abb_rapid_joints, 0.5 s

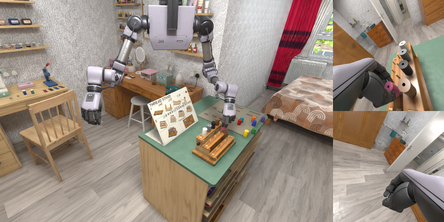R joints 11 25 104 18 -78 14, 529 -409 1057, 0 0 -100, 99 -14 0, 3, tips 15 37 125, 21 56 125, 5 55 125, -12 57 122, -30 57 109. L joints -17 17 109 27 -55 -18, 384 314 897, 2 0 -100, -94 35 -1, 22, tips 15 -28 124, 22 -64 125, 5 -65 125, -12 -41 59, -27 -39 53. Torso joints 783. Base. Camera 1251 -177 1510, -86 11 -49, 12 99 2
T_ROB_R: MoveAbsJ [10.8,25.0,104.3,18.3,-77.8,13.6], vmax, fine, tool0;
T_ROB_R: g_MoveTo 3.5;
T_ROB_R: Set_thumb [14.9,37.4,124.9];
T_ROB_R: Set_index [21.2,56.2,125.4];
T_ROB_R: Set_middle [5.0,55.4,124.7];
T_ROB_R: Set_ring [-11.6,56.6,121.7];
T_ROB_R: Set_little [-30.2,57.3,109.3];
T_ROB_L: MoveAbsJ [-17.0,17.3,109.3,27.4,-55.0,-18.3], vmax, fine, tool0;
T_ROB_L: g_MoveTo 21.5;
T_ROB_L: Set_thumb [14.9,-28.0,124.1];
T_ROB_L: Set_index [22.0,-64.3,125.1];
T_ROB_L: Set_middle [5.0,-64.7,125.0];
T_ROB_L: Set_ring [-11.6,-41.2,58.7];
T_ROB_L: Set_little [-27.4,-38.6,53.0];
Set_torso [783.4];
Set_base [0.0,0.0,0.0];

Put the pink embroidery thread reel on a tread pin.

T_ROB_R: g_MoveTo 4.0;
T_ROB_R: Set_thumb [14.3,38.0,124.1];
T_ROB_R: Set_index [21.1,56.2,125.4];
T_ROB_R: Set_middle [5.0,56.0,125.3];
T_ROB_R: Set_ring [-11.8,56.5,121.8];
T_ROB_R: Set_little [-30.4,57.2,109.3];
T_ROB_L: MoveAbsJ [-16.8,16.9,108.1,27.4,-54.2,-19.0], vmax, fine, tool0;
T_ROB_L: g_MoveTo 7.1;
T_ROB_L: Set_thumb [15.6,-33.6,123.0];
T_ROB_L: Set_index [22.0,-61.9,124.8];
T_ROB_L: Set_middle [5.0,-62.2,124.3];
T_ROB_L: Set_ring [-11.5,-41.3,59.1];
T_ROB_L: Set_little [-27.2,-38.9,53.2];
Set_base [0.0,0.1,0.0];
